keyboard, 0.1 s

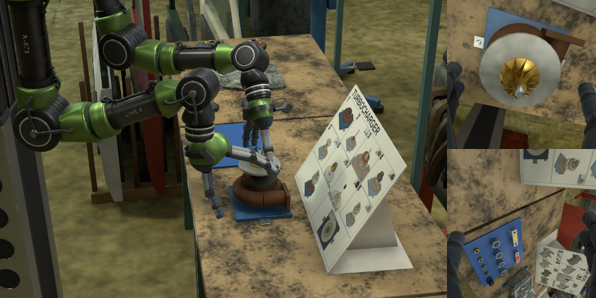R 28 807 1309, 64 76 -11, 76 -63 13, 126, tips 0 -75 146, 12 74 147, -12 74 147. L 70 884 1600, -1 100 0, 29 0 -96, 126, tips 0 75 145, 12 -73 147, -12 -73 147. Base. Camera 1028, -1 48 88, 100 2 0

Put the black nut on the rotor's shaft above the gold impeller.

L> r7 w1 x15 thumb 0 -5 0 index 0 4 0 middle 0 4 0
